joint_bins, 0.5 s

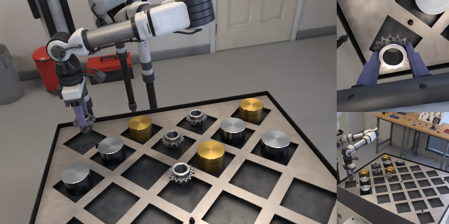R joints -23 106 84 143 82 81 -6, 451 -238 92, 11 -5 -99, 90 -42 12, 46. Torso joints 679. Base. Camera 1187 -353 676, -66 37 -65, 55 83 -8

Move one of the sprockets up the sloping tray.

93 122 123 109 125 134 181 83 128 128 128 128
